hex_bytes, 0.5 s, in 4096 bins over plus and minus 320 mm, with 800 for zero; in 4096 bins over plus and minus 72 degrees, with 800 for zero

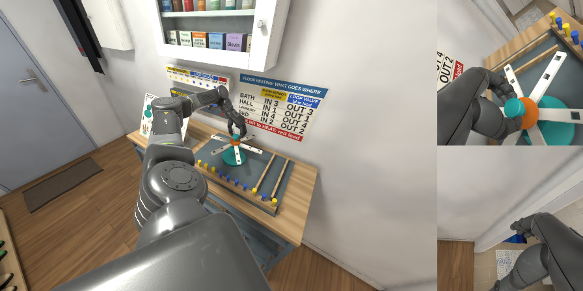R 573 29 -12, 0 100 0, 90 0 43, 96, tips 15 -12 123, 21 106 124, 4 106 125, -13 107 122, -28 104 102. L 91 461 620, 2 100 -2, -88 3 48, 26, tips 15 -27 124, 23 -68 125, 6 -68 125, -10 -43 56, -22 -42 51. Base. Head 65 40. Camera 638, 0 65 76, 100 0 0

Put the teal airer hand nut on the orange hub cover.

8038028008008008000008008008008008008008008008008008008008008008008047F77FF7D87E8907A967FF84980C8057C180A8007C780A800800800800800800800800800800800
